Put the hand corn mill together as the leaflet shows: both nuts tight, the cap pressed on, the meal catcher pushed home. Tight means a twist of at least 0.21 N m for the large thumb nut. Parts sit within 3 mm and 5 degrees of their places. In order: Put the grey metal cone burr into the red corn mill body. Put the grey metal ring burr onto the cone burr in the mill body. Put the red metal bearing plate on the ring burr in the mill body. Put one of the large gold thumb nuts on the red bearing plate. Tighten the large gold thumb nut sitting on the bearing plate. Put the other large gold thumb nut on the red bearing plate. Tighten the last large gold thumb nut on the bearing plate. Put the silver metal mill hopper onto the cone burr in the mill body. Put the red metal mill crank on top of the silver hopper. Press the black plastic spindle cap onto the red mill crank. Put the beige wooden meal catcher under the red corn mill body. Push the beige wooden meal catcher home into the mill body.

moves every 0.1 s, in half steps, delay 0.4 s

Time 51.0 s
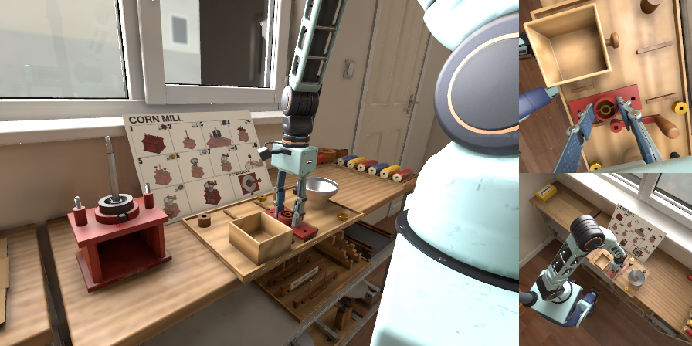C518 R521571401498600500434499575048e535422359

R483442493500510498500
R470446489500516500500
R461446486500520500500
R457448485500522500500
R457450485500524500500
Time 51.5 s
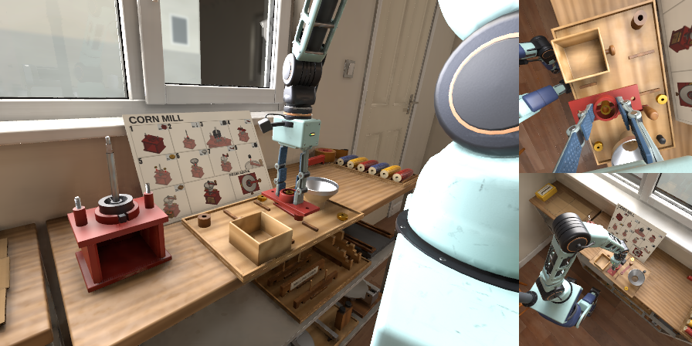C518 R520555400499600501435499576048e537415349

R459452482500524500500
R456450481500524502500
R452450481500524502500
R452452481498522500500
R452452479498522500500
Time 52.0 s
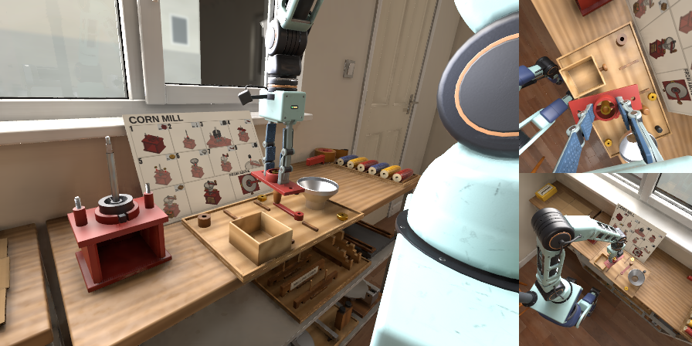C518 R510542397500600501451499587048e536410338

R452450477500524500500
R454450479500524500500
R452450481500524500500
R452454481500524502500
R452460479500524502500
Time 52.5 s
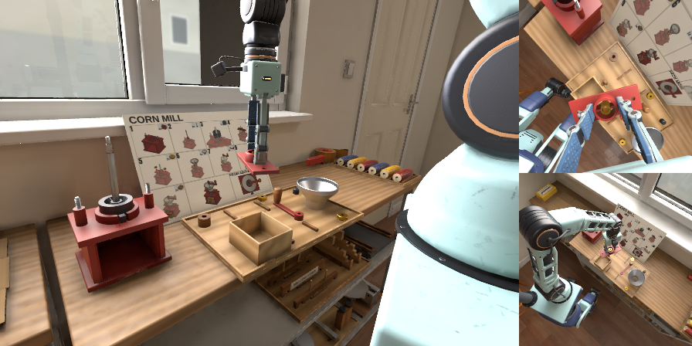C518 R497529391499600500472499596048e536407330

R452470477498526500500
R448478476498528500500
R443484475500530500500
R443484473500532500500
R443486473500532502500
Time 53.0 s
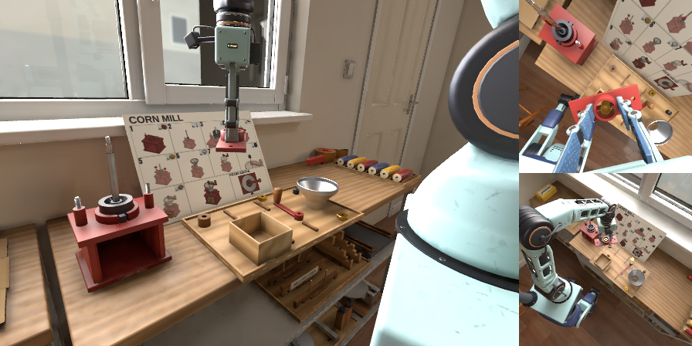C518 R483516385499600501498499600048e535406325

R443486473500530502500
R443484475500530502500
R441484475500530500500e468510491
R443484473500530500500
R443486473500530500500
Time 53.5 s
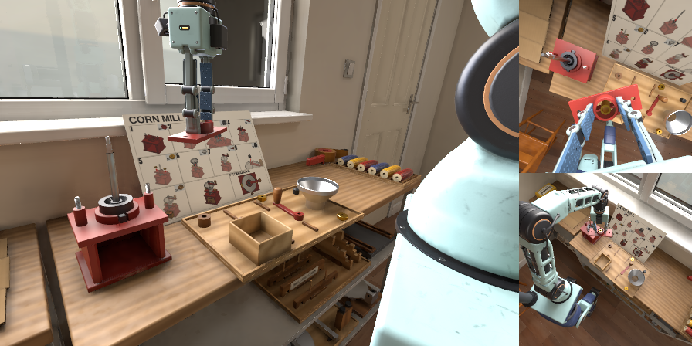C518 R469513379500600501525499597048e530408325

R444488477500530502500
R440492477500528502500
R440496479500526502500
R442498481500522500500
R451500484500518500500
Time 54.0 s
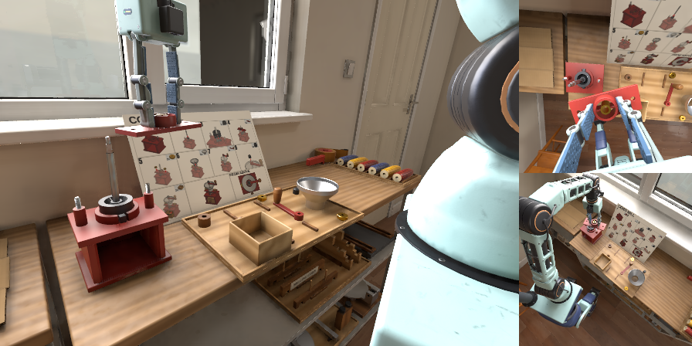C518 R452509371501600501554499584048e519411323

R459500486500514502500
R474500490500510502500
R483498493500508502500
R489498496
hold
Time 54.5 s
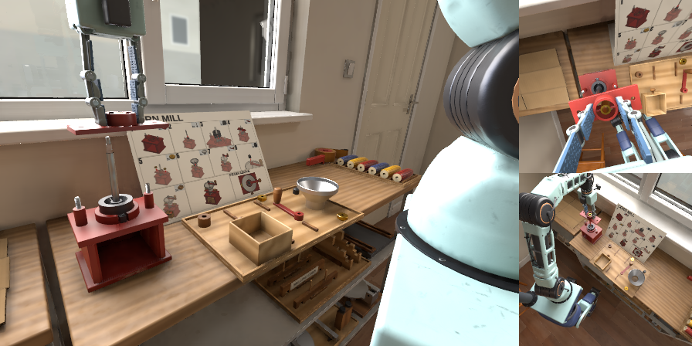C518 R437509366501600501571499570048e510416323

hold
hold
hold
hold
R502494500
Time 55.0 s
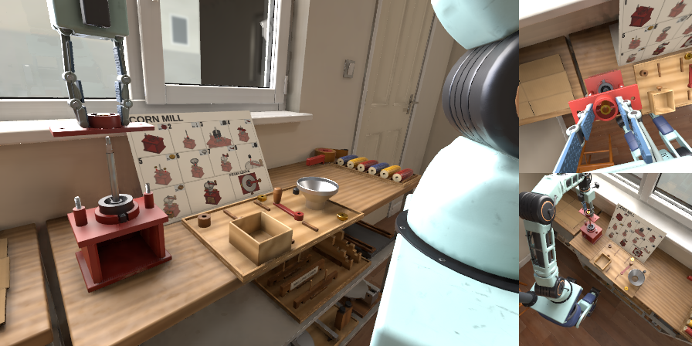C518 R433510365500600501574499567048e508417323

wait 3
R502500500
R502504500
R502506500502500500500
R500508502
R500510502
R502512502
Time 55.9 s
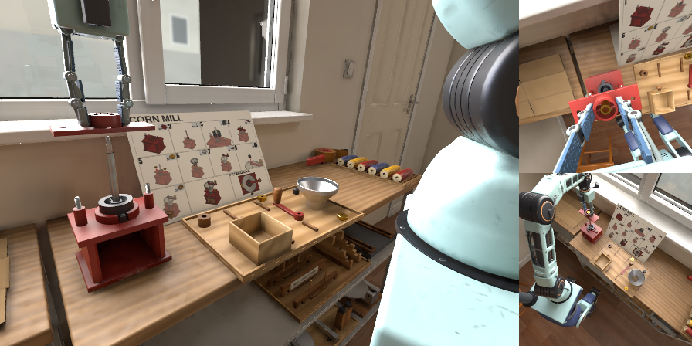C518 R433510365500600501574499567048e508417323

R502512498
R500510498
R498508498
R500508500
R502508500
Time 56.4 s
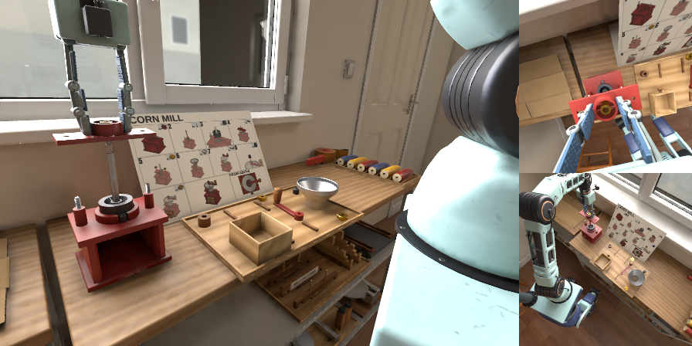C518 R434513365500600502574499567048e507418323

R500504500
R500500500
hold
hold
hold
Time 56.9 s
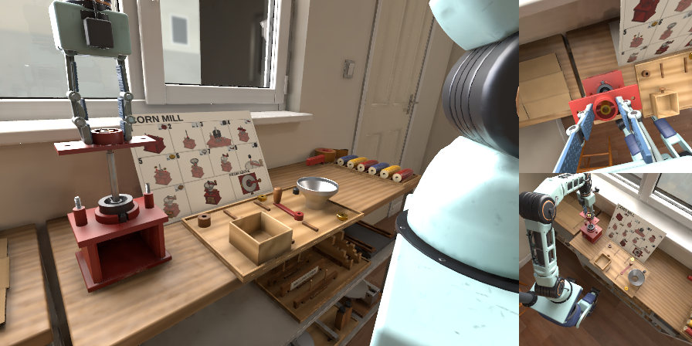C518 R433517365500600502574499567048e506419324

R500500498
R500506498
R500508500
R502508500
R502506500
R500504500
